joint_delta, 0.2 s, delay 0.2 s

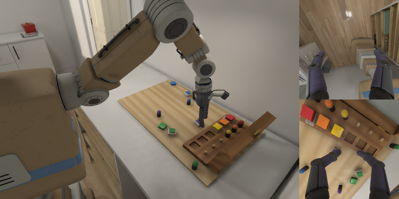R joints 29 143 -87 106 -40 24 -63, -45 -683 90, -13 -12 -98, -67 75 0, 40, tips 0 -29 146, 0 28 146. L joints 143 9 -147 68 -73 62 -139, 453 280 249, 0 0 -100, 0 -100 0, 126, tips 0 75 146, 0 -74 147. Torso joints 466. Base. Camera -452 -269 577, 75 -32 -58, -40 -92 -1

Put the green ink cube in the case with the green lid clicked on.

R503512666715412424786499t500500500i500500500 L502498498498499504499500 T499 B500500500
